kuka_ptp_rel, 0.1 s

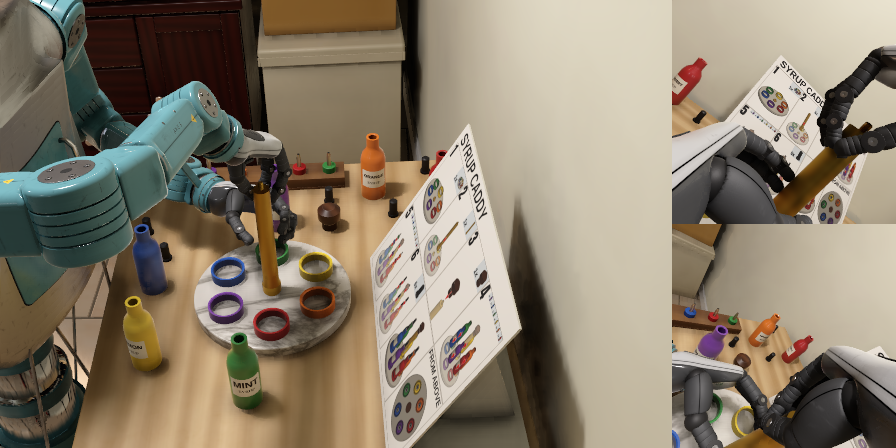R joints 108 6 -102 103 69 -51 55, 413 124 206, 0 1 -100, 59 81 1, 0, tips 23 42 122, 21 52 124, 4 61 126. L joints -15 30 -21 124 -45 -9 151, 415 120 133, 48 -87 -5, -87 -48 0, 36, tips 15 -21 124, 21 -72 125, 4 -72 125. Torso joints 325. Base. Camera 789 -874 1026, -20 74 -64, 97 23 -4

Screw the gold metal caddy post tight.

R: PTP_REL {A1 -0.04, A2 -0.22, A3 0.16, A4 0.59, A5 -1.32, A6 -1.60, A7 3.92}
L: GRIP(36.1)
